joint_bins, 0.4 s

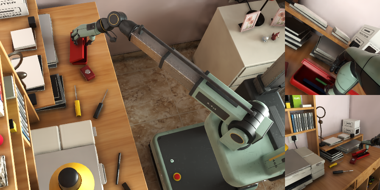R joints 56 90 155 154 43 -56 -59, 607 -606 829, 27 -5 -96, 94 -19 28, 36, tips 15 22 124, 21 72 125, 4 75 125, -12 73 122. Torso joints 480. Camera 716 257 2142, -22 -37 -90, -95 27 12

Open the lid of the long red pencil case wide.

133 111 123 123 212 150 60 86 128 127 128 129 128 128 128 126 128 128 128 128 128
